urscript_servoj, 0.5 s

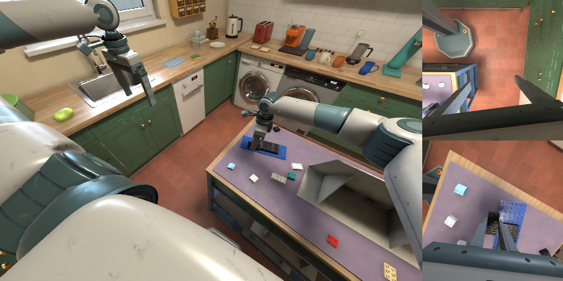R joints 85 3 -102 75 -91 77 -28, 621 79 948, -2 0 -100, 98 19 -2, 30. L joints 13 105 -4 117 107 -92 25, 400 544 1204, 0 0 -100, 0 100 0, 128. Torso joints 816. Base. Camera 121 42 1536, 54 32 -78, 51 -86 0
servoj([1.4839, 0.0473, -1.7848, 1.3176, -1.5872, 1.3425, -0.4817]) # right
rq_move(194) # right
servoj([0.2253, 1.8334, -0.0648, 2.0388, 1.8726, -1.6004, 0.4358]) # left
rq_move(0) # left
set_torso([0.816])
set_base([0.000, 0.000, 0.0000])

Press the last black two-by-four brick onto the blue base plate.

servoj([1.4040, -0.1355, -1.7783, 0.8691, -1.5758, 1.3212, -0.7365]) # right
rq_move(253) # right
servoj([0.2254, 1.8344, -0.0633, 2.0416, 1.8745, -1.6001, 0.4386]) # left
set_base([0.000, 0.000, -0.0002])
